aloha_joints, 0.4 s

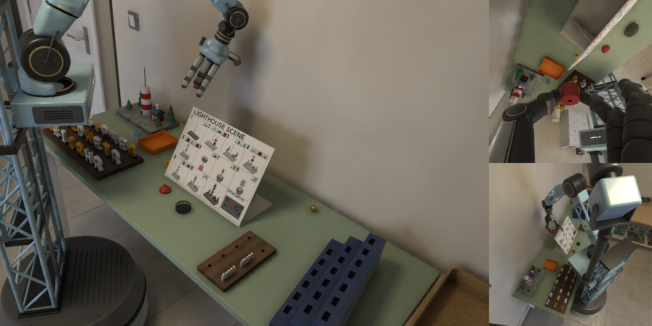R joints -14 29 -5 109 14 67 115, 558 137 377, -42 11 -90, -39 -92 7, 31, tips 0 -29 176, 30 95 177, 0 25 178, -30 95 177. Torso joints 641. Base. Camera 331 -1312 951, 24 81 -54, 97 -24 8
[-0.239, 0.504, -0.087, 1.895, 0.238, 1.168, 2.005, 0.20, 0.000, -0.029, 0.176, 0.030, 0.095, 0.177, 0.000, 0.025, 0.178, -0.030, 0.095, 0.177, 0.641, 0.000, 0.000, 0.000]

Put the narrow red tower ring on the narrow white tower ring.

[-0.382, 0.478, -0.040, 1.963, 0.372, 1.070, 2.236, 0.10, 0.000, -0.021, 0.174, 0.030, 0.095, 0.177, 0.000, 0.014, 0.175, -0.030, 0.095, 0.176, 0.641, 0.000, 0.000, 0.000]
